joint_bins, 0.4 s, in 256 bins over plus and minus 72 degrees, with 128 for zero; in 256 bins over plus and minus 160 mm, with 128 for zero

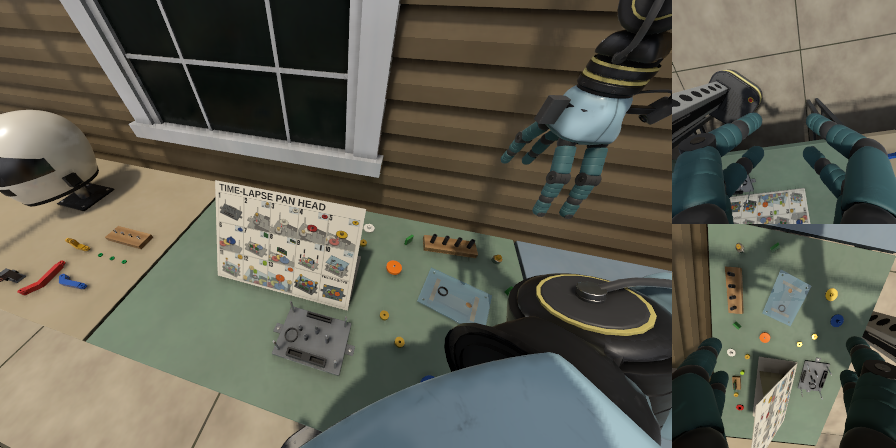R joints 62 129 -37 119 -59 106 38, 231 -469 437, 0 0 -100, -82 58 0, 112, tips 19 -66 131, 19 66 131, -19 66 131, -19 -66 131. L joints 96 120 -68 126 -76 113 44, 235 471 372, 0 0 -100, 82 57 0, 40, tips 19 28 131, 19 -28 131, -19 -28 131, -19 27 131. Torso joints 798. Base. Head -30 48. Camera 119 -39 676, 58 -33 -74, -49 -87 0

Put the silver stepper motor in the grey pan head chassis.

129 129 125 129 127 126 121 240 128 135 128 128 121 128 128 121 128 128 135 128 128 128 128 128 128 128 128 92 128 128 128 128 128 128 128 128 128 128 128 128 128 128 128 128 128 128
